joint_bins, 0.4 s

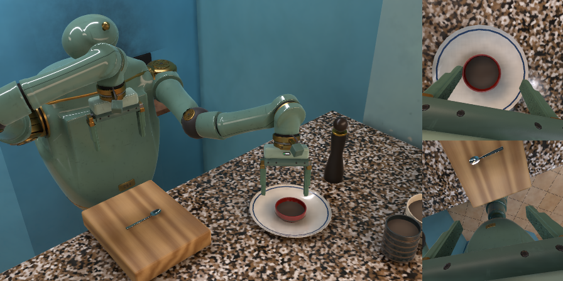R joints 126 27 -87 101 -99 127 -138, 335 -88 236, 0 1 -100, -14 -99 -1, 110. L joints 83 -19 51 53 87 135 67, 626 216 85, 23 -21 -95, -67 -74 0, 99. Torso joints 656. Camera 1272 -523 851, -67 52 -53, 63 78 -3

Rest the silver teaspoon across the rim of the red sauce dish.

139 183 120 161 124 142 132 255 108 110 71 143 132 185 86 207 130
